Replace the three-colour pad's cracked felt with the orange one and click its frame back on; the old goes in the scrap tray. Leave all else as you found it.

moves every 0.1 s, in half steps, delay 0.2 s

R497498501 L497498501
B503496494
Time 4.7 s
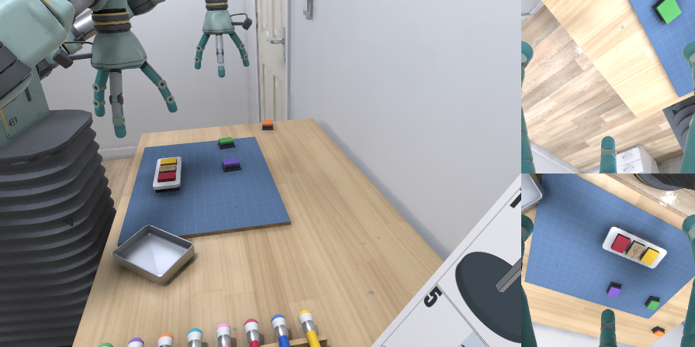C529 R440553410500600500492500600142t500418647i571541647m429541647e421517347 L474551511500600500508500400142t500582647i571459647m429459647e411504543

B508488480
B514480466
B516477462
B512482470
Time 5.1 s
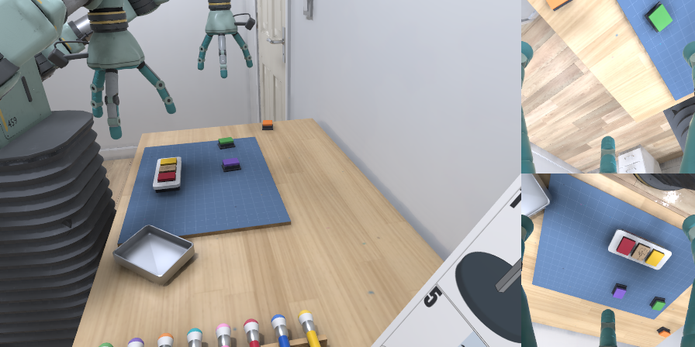C529 R440552402500600499497501600142t500418647i571541647m429541647e419517338 L480551501500600499503499400142t500582647i571459647m429459647e420504534

hold
hold
hold
hold
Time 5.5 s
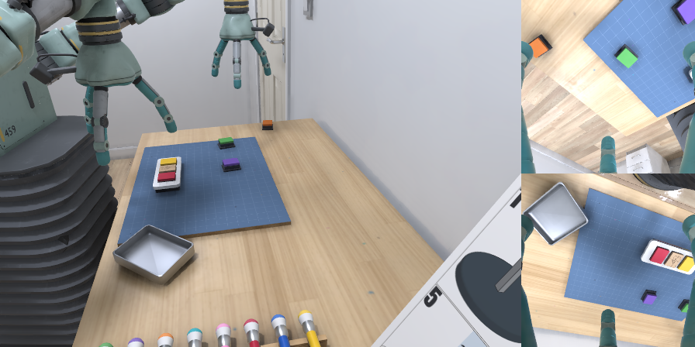C529 R442553389500600501503499600142t500418647i571541647m429541647e417517330 L487551485500600501498501400142t500582647i571459647m429459647e428504526

hold
hold
hold
R496496500
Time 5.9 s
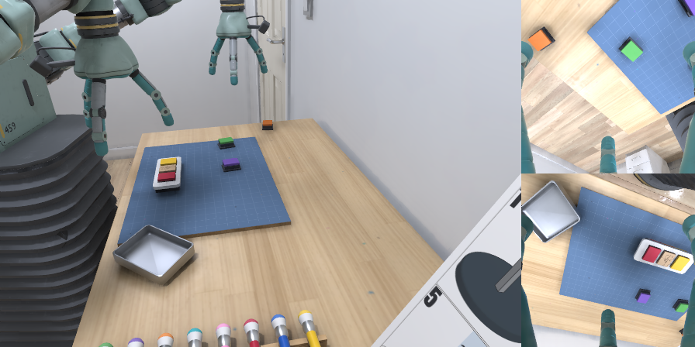C529 R442553391500600500503500600142t500418647i571541647m429541647e416517330 L486552487500600500498500400142t500582647i571459647m429459647e428504526

hold
hold
L497498501
hold
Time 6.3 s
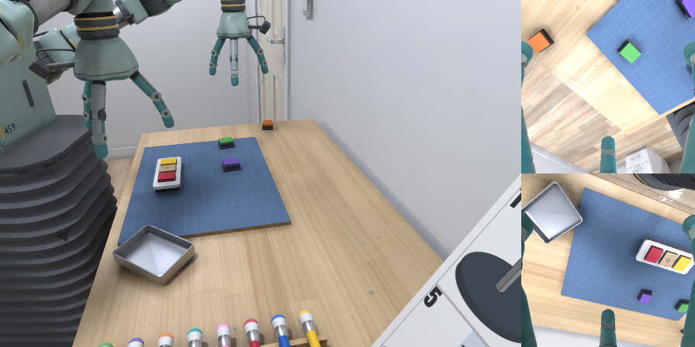C529 R441552391500600500503500600142t500418647i571541647m429541647e416517329 L486551487500600500498500400142t500582647i571459647m429459647e428504526

hold
R497502507500490500500t500502500i499499500m501499500 L482508492489500500500t500498500i498501500m502501500
R497508516500476500500t500510500i491495500m508495500 L461520483478502501500t500490500i491505500m509505500
R497516527500460500500t500512500i490494500m510494500 L435538469462502503500t500488500i490506500m510506500
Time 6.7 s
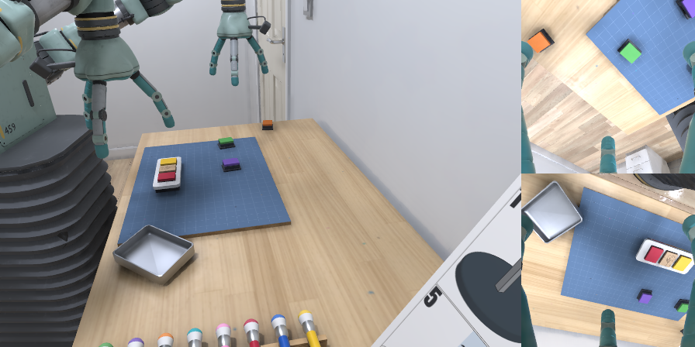C529 R442553391500600500502500600142t500419647i571541647m429541647e416517330 L486552487500600499498499400142t500582647i571459647m429459647e428504526

R497522536500446500500t500510500i491495500m509495500 L414552458448502504500t500489500i490506500m510506500
R499528543500436500500t500507499i491495499m509495499 L399562447437502503500t500493500i491505500m509505500
R499530548500430500500t500506500i491495500m509495500 L388568442431502503500t500494500i490506500m510506500
R499532548500426500500t500505500i491495500m509495500 L382570440429502504500t500495500i490506500m510505500
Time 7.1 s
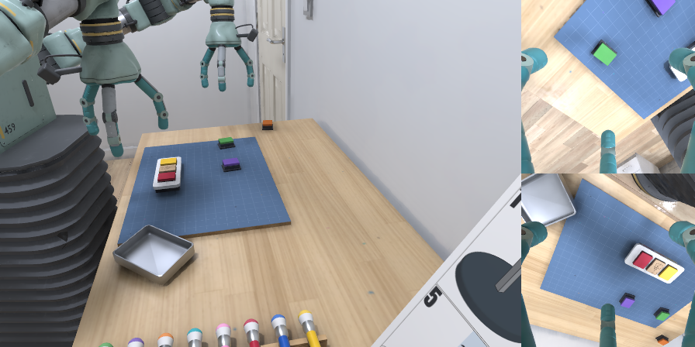C529 R442556395500600500476500597120t500432647i559534647m441534647e419518333 L475559480499597476496476403119t500568647i558466647m442466647e425516542

R499532548500426500500t500506500i496498500m504498500 L380570439429502504500t500494500i490506500m510505500
R498534549501426498500t500507500i497498500m503498500 L385566439432502505500t500493500i490506500m510506500
R498534549501424498500t500502501i492495500m508495500 L394560443439502504500t500492500i490506500m510506500
R498536549500424500500t500499500i499499500m501499500 L413548454450502504500t500492500i490506500m510506500
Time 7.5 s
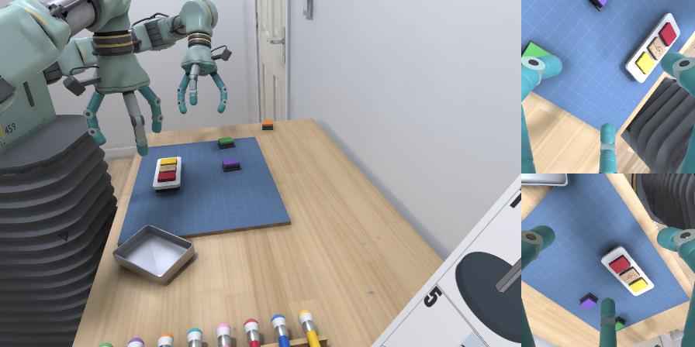C529 R442561403500600500440500580103t500439647i551529647m449529647e423519338 L457571469497581442496442419095t500560647i546474647m454473647e417538558

R498536549500424500500t500499500i498499500m502499500 L435536465462500503500t500492500i490506500m510506500
R499536552502426501500t500503500i503502500m497502500 L459520478475500502500t500491500i489506500m510506500
R498538554502426501500t500503500 Lt500492500i489506500m511506500
R499542558502426501500 L490502493t500489500i489506500m511506500
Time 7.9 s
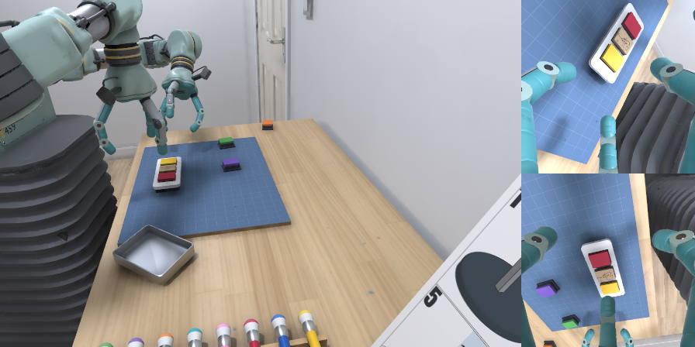C529 R442567411500600500413500549098t500440647i548527647m452527647e427521344 L446577463496566425496425434070t500550647i534481647m466480647e409551564

R500544561501426498500 Lt500488500i489506500m511507500
R499550563501428498500 Lt500487500i489506500m511507500
R498552565501434498500 Lt500487500i489507500m511507500
R499552558500448500500 Lt500487499i490506499m511506499
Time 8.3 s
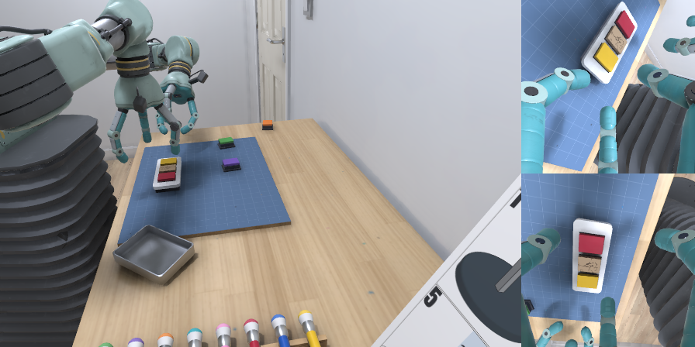C529 R442575421500600500401500510099t500442647i550529647m450529647e432523352 L445578462495564423496423436041t500536647i522488647m478488647e409552565

R499544548500462500500 Lt500487499i494503499m506503499
R498530530502478501500 Lt500487500i496502500m504502500
Li499500500m501500500
Lt500496498i491505496m509505496
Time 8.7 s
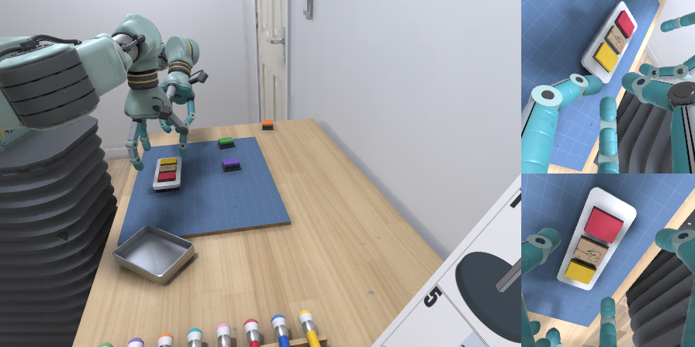C529 R442582429500600499401499486099t500442647i550529647m450529647e435526360 L445578462495564423496423436017t500520646i513493647m487493647e409552565

R497500501501498498500 Lt500497500i499501500m501501500
Lt500494497i493504496m507504496
R498498499 Lt500488495i488507492m512507492
Lt500500501i501500500m499500500
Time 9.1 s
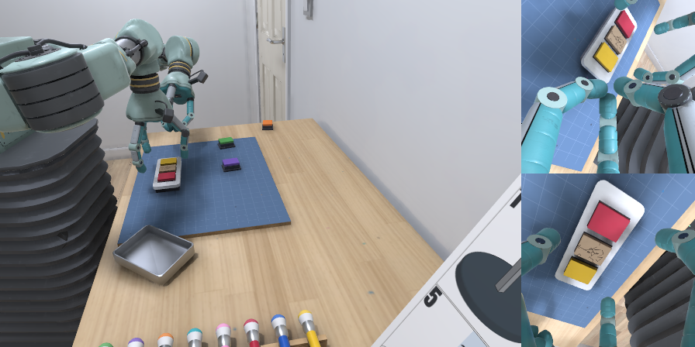C529 R442583430500600500401500484099t500442647i550529647m450529647e435527360 L445578462495564423496423436006t500513646i508495645m492495645e409552565

Li505496503m495497503
R497496497 Li505496503m495496503
R495494496 L497496497
hold
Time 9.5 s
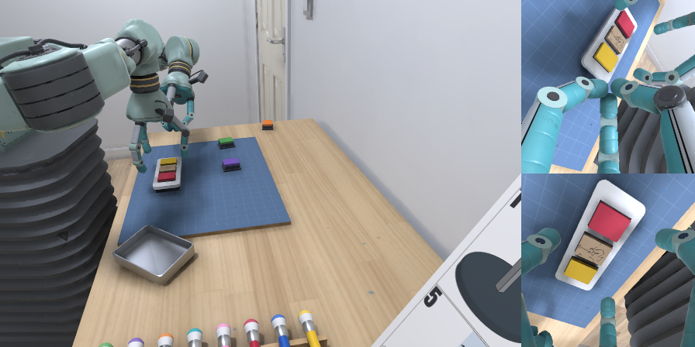C529 R442583430500600500401500483099t500442647i550529647m450529647e435527360 L445578462495564423496423436008t500513646i510494646m490495646e409552565

R497496497
hold
hold
R498512504 L496508479
R498528510 L495520456
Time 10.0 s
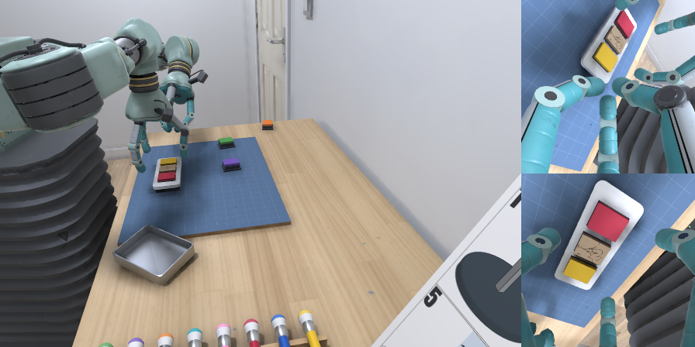C529 R442583430500600500401500484099t500442647i550529647m450529647e435527360 L445577462495564423496423436010t500513647i511494646m489494646e409552565

R497546516 L494534434
R497556516 L495542421
R497554512 L495542421501500498500
R498544506 L494538428
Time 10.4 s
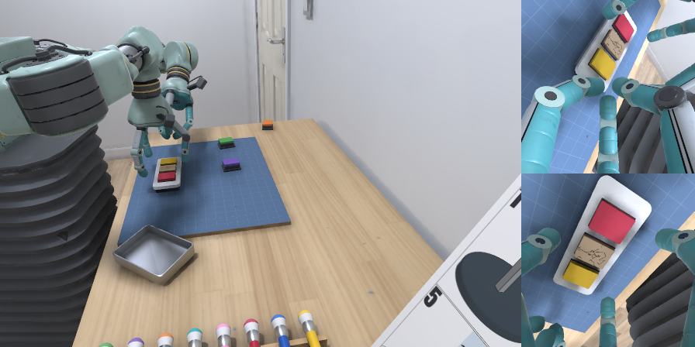C529 R442589432500600500401500484099t500442647i550529647m450529647e436531362 L444582454495564423496423436010t500513647i511494646m489494646e414555560

R497528503 L493532445
Rt500505500i497498500m503498500 L493528462
Rt500512500i490494500m510495500 L494520478
Rm510495500 L497512488
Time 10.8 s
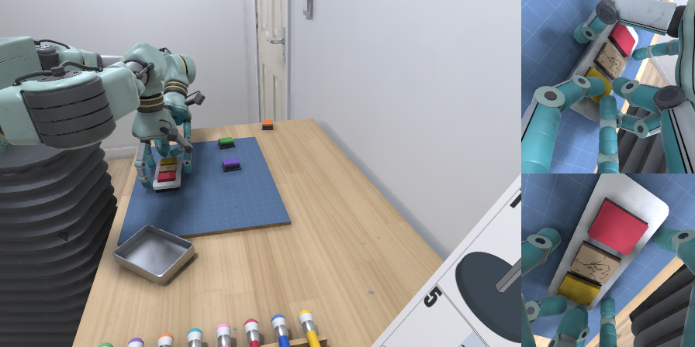C529 R442595433500600500401500484098t500443647i549528647m450528647e437535363 L444588445495564424496423436010t500513647i511494646m489494646e419558554

Rt500508500i490494500m510494500 L498508495
Rt500498500i496498500m504497500
Ri496498500m504497500 L497508497
Rt500504499i497498499m503498499 Li501497502m499496502
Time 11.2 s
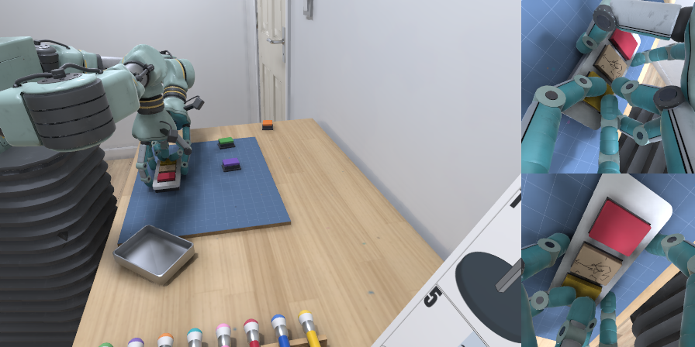C529 R442595433500600500401500484078t500451647i540523647m461523647e437535363 L444589443496564423496423436008t500513647i510496645m489496645e419560553

R499494497t500510499i490494498m510494498 Li502496502
R499490497t500515498i485491496m515491496 Li502495502m498494502
R498488499t500515498i485490496m515490496 Li502494502
R497486501t500518497i487489496m513490496 Li502493503m497493503
Ri490490497m510490497 Li503493503m497492503
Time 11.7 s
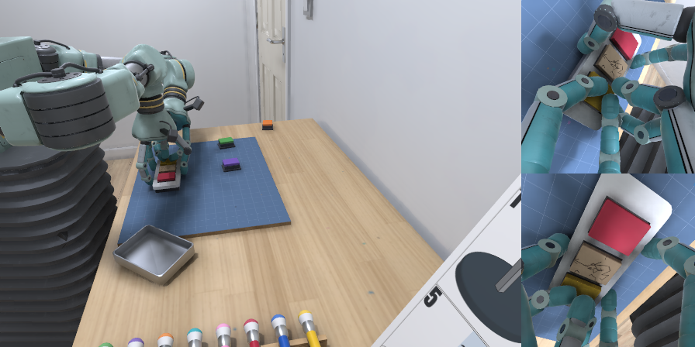C529 R442595433500600500401500484068t500452647i532521646m468521646e437535363 L444590443496564423496423436007t500513647i510497645m490497645e419560553

Rt500516497i495490498m505490498 Li503492503m497492503
R497496501t500513498i501492500m499493500 Lm497491503
Rt500510499i506495501m495494501 Li504491503
Rt500508499i507497501m493496501 Lm497490503
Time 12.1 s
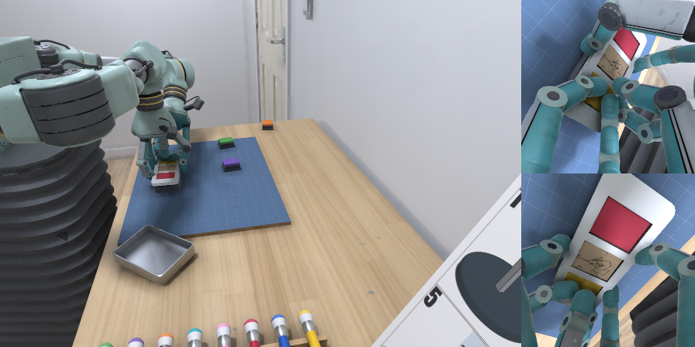C529 R442593433500600500401500484058t500453647i526519645m474519645e437534363 L444589443496564423495423436007t500513647i510496646m490496646e419560553

Rt500506499i507498501m493498501 Lm496490503
R498498499t500505499i506499500m494499500 L498506499i505491503
Rt500508499i501497500m498496500 L498492499i505491503m496490503
R499496497t500512498i495493498m504493498 L497476501i505490503m496490503
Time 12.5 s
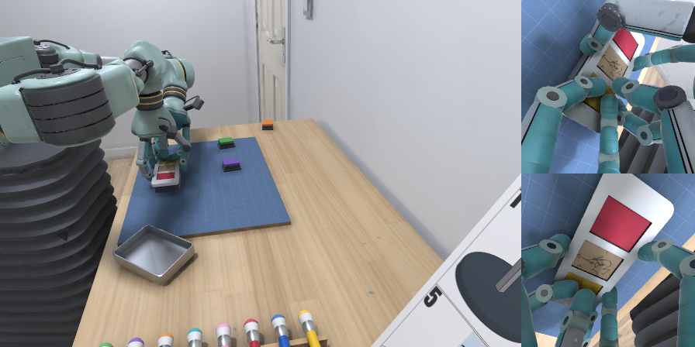C529 R442593433500600500401500484066t500453647i533519646m468520646e437534364 L444589443496564423495423436008t500513647i510495646m490495646e419560553

R499484497t500516497i489490497m510490497 L496456509i505491503m496490503
R499472493t500516497i489490496m511489496 L495442517i504494502e497462512
R500462474t500515498i493490498m507490498 L494436519i501501500m499501500
R503460447t500513498i502492499m499492499 L495444517i498506498m502507498
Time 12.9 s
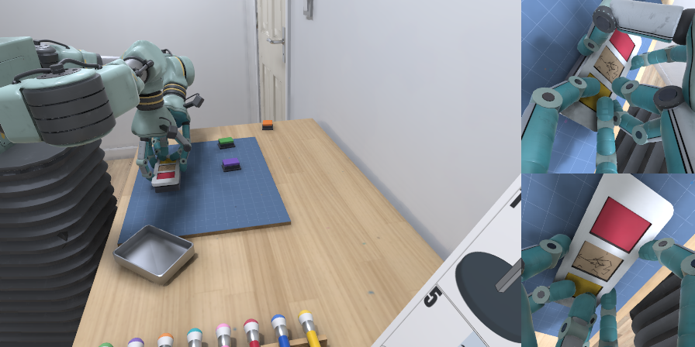C529 R442592433500600500401500483062t500453646i529519645m471519645e437533363 L444586444495564424496424436018t500513647i514486649m487486649e419557553

R511464409t500510499i507494501m493495501 L495464511i497507498m502508498
R517472375t500508499i504498500m497498500 Lm502505498
R521478350i502498500m498498500e440490372
R522482339t500509499i499497499m501496499e430496369 L497496497502500501500t500504500i503499500m497499500
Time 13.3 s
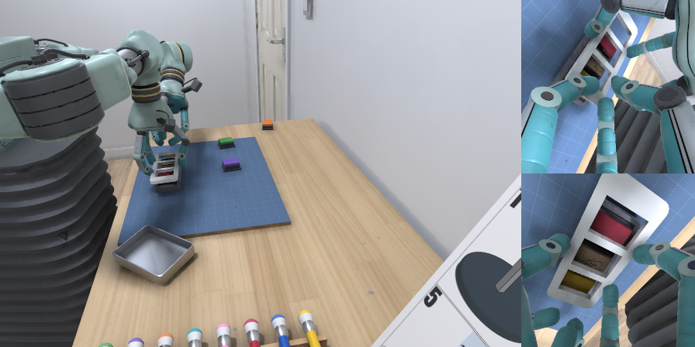C529 R444587425500600500401500483063t500452647i529520645m471520645e433529352 L443578447496564423496423436013t500513647i513492647m487492647e418552555

R523484338t500511499i496495499m504495499 L498498490506496501500t500513500i510494500m489494500
R521484337m504494499 L500500480514494502500t500520500i517490500m483490500
R521484337t500510499 L502504466523488501500t500519500i517490500m483490500
R522482335t500508499i497495499m503495499 L503508453532484501500
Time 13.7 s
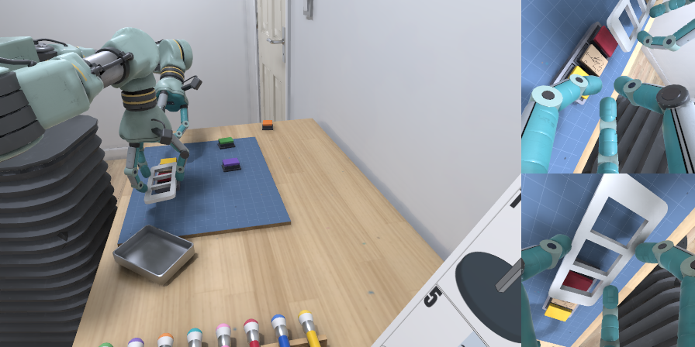C529 R448584400500600501401500483064t500454647i530521646m470521646e421528332 L443578446496566425497425434025t500521647i517490647m483490647e420551554

R523482336t500507499i499495499m501495499 L504510445539480501500
R523482336t500506499i500496499m500496499 L506510441543478501500
R523484338i500496500 L505510443541478500500
R523484338i501496500 L505508448539480500500
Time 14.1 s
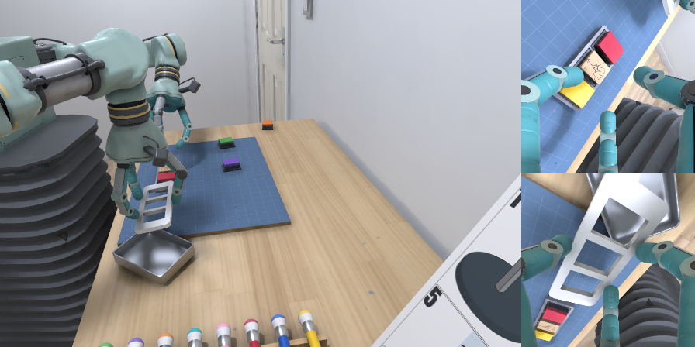C529 R452582374500600501401500484064t500454647i530521646m470521646e407527317 L444580439501577437504437423057t500537647i531482647m469482647e429543542

R523482338t500507499i499496500m501496500 L503506458533484499500
R522482339 L503504468524488500500
R520482348 L499502482515492500500
R517484359 L499500493
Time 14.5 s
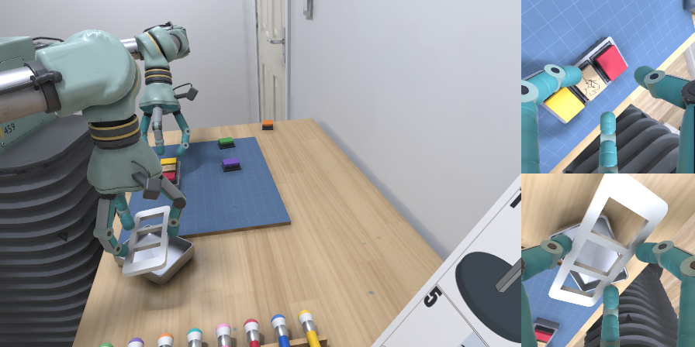C529 R456580348500600501401500484064t500454646i530521646m470521646e396526309 L445582432506589454513454412058t500537647i532481647m468481647e436534527

R515486385i500496499m500496499
R511488413t500506500
R505492448i501497500m499497500
Rm500496500
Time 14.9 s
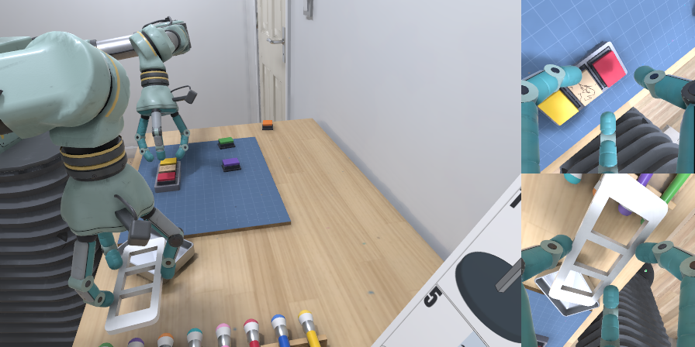C529 R459578326500600501401500484064t500454646i530521646m470521646e392526306 L446582430507591459515458410058t500537647i532481647m468481647e437533524

Rt500507499i499496500m501496500
hold
Rt500506499i500496500m500496500
Rt500505499
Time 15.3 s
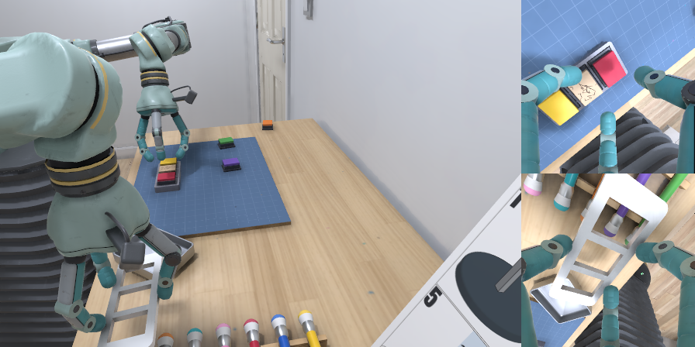C529 R460577321500600500401500484064t500454647i530521646m470521646e391526306 L446582430507591459515458410058t500537647i532481647m468481647e437532524

Ri501497500m499497500
Rt500504500i502497500m498497500
R498496506 L498498504
R497496507 L498498506
Rt500506499i501497499m500497499
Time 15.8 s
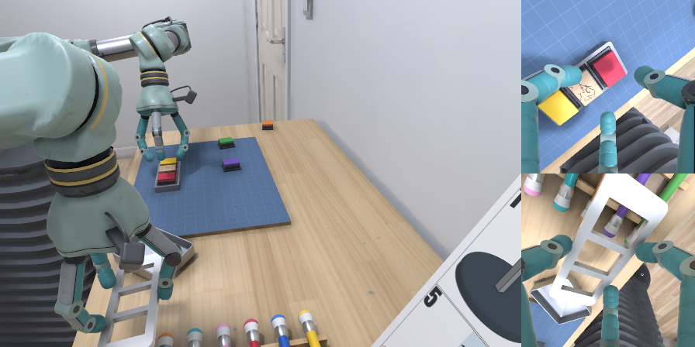C529 R460577321500600500401500484065t500453647i531521646m470521646e391526306 L446582430507591459515458410058t500537647i532481647m468481647e437533524

R498496506t500507499i499496499m501496499
Rt500508499i498496499m502495499
Rt500508499i497495499m503495499
hold
hold
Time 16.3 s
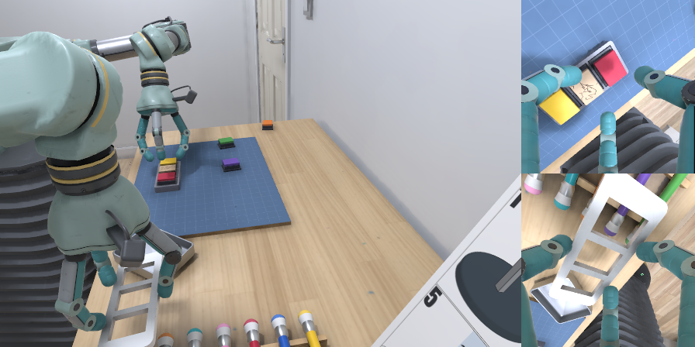C529 R460577322500600500401500483065t500454647i531521646m469521646e391526306 L446583430507591459515458410058t500537647i532481647m468481647e437533525

R515498515499500502500
R532502531
R558504551498500504500
R576508566498500504500
R588510578500500504500
R595512583500500504500
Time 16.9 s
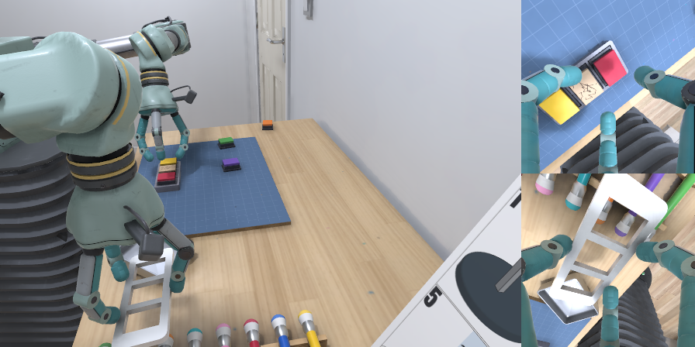C529 R466578326499600500401499484065t500454647i531521646m469521646e400525312 L446582430507591459515458410058t500537647i532481647m468481647e437533525

R599512584500500504500
R600512585498500504500
R597518583498500504500
R588528578498500504500
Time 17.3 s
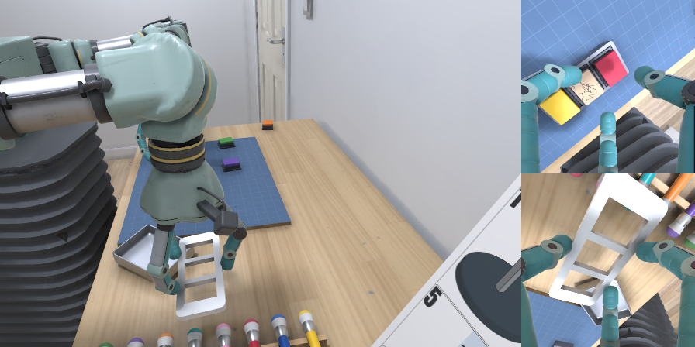C529 R481580339495600500401495483065t500454647i531521646m469521646e417524327 L446583430507591459515458410058t500537647i532481647m468481647e437533525

R571546562
R553564543
R531568524498500499500
R517562512
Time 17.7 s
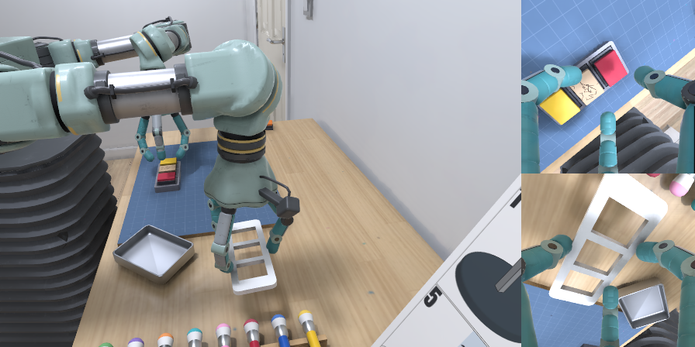C529 R495586350493600499402493484065t500454647i531521646m470521646e429529345 L446583431507591459515458410058t500537647i532481647m468481647e437532525

R507548505
R501536503t500507499i498496499m502496499
R497522503t500503499i503499500m497498500
Rt500495500i512504501m488504501
